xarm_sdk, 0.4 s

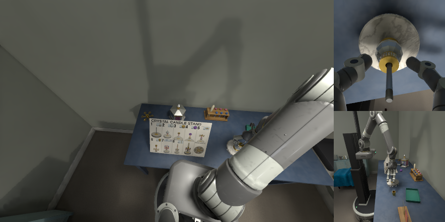R 432 -278 106, 0 0 -100, -13 -99 0, 55, tips 0 -40 176, 30 122 160, 0 38 179, -30 121 161. Base. Camera 11 176 905, 58 15 -80, 26 -97 0
arm.set_servo_cartesian([431.7, -277.7, 106.3, 179.9, 0.1, -7.7])
arm.set_gripper_position(307)
arm.move_thumb(0.0, -40.2, 175.8)
arm.move_index(30.3, 121.6, 159.9)
arm.move_middle(0.0, 38.1, 178.5)
arm.move_ring(-30.3, 120.5, 160.7)
base.move(0.0, 0.0, 0.0)

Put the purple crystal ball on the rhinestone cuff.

arm.set_servo_cartesian([432.0, -277.9, 127.4, 179.9, 0.1, -7.7])
arm.set_gripper_position(310)
arm.move_thumb(0.0, -40.3, 175.8)
arm.move_index(30.3, 124.6, 156.9)
arm.move_middle(0.0, 38.2, 178.4)
arm.move_ring(-30.3, 126.5, 155.9)
